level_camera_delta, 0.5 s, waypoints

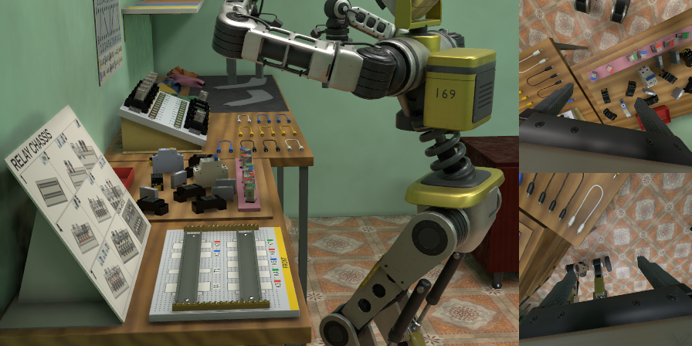R 221 311 2019, 0 100 0, 57 0 82, 110. L -36 259 1771, 0 100 0, -56 0 -83, 110. Base. Camera 515, 0 28 96, 100 1 0

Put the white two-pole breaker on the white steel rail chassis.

L488500480500438500492 B500500500
